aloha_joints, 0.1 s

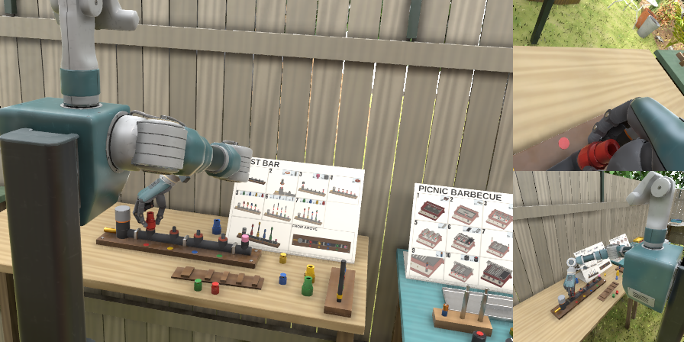R joints 70 15 -89 62 112 -72 -86, 525 63 84, 0 0 -100, -57 83 0, 24, tips 15 28 124, 24 66 125, 6 68 126, -10 42 56, -22 41 51. Torso joints 819. Base. Camera -869 -568 745, 93 20 -30, 22 -97 5
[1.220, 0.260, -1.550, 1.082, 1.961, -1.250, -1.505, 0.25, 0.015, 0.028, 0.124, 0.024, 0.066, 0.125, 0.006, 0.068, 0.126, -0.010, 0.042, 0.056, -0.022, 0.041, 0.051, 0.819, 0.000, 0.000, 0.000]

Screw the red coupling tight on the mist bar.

[1.217, 0.316, -1.566, 1.173, 1.941, -1.118, -1.331, 0.09, 0.016, 0.046, 0.118, 0.022, 0.058, 0.123, 0.005, 0.058, 0.122, -0.010, 0.042, 0.056, -0.021, 0.041, 0.051, 0.820, 0.000, 0.000, 0.000]
